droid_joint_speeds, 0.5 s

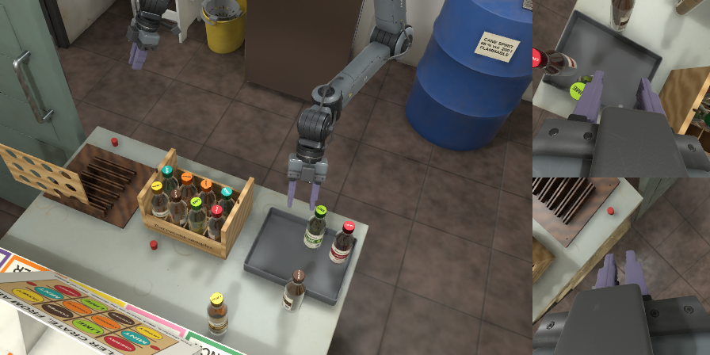R joints -11 27 -13 115 -36 -73 73, 407 -252 1125, 39 -8 -92, -21 -98 0, 15. L joints -24 7 8 110 17 -61 23, 369 412 1084, 40 31 -86, 66 -75 3, 46. Torso joints 788. Base. Camera 968 822 2134, -45 -40 -80, -73 68 6

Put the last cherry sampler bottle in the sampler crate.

[0.00, 0.00, 0.00, 0.00, 0.00, 0.00, 0.00, 0.84, 0.01, -0.02, 0.31, -0.06, 0.24, -0.19, 0.15, 0.51, 0.000, 0.000, 0.000, 0.000]
